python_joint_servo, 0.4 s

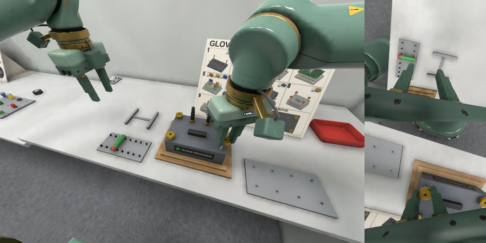R joints 136 20 -98 110 -95 100 -152, 444 -34 939, 0 0 -100, -48 88 0, 23. L joints 136 66 -92 108 162 -139 8, 479 342 992, 0 0 -100, 100 0 0, 45. Torso joints 154. Base. Camera 235 22 1187, 68 19 -70, 27 -96 0
right.servo_j([2.380, 0.344, -1.709, 1.922, -1.666, 1.746, -2.658])
right.gripper.move(0.023)
left.servo_j([2.380, 1.149, -1.611, 1.890, 2.828, -2.424, 0.146])
left.gripper.move(0.045)
torso.move(0.154)
base.move(0.000, 0.000, 0.000)

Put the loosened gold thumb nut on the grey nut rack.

right.servo_j([2.390, 0.406, -1.703, 1.973, -1.665, 1.764, -2.458])
right.gripper.move(0.017)
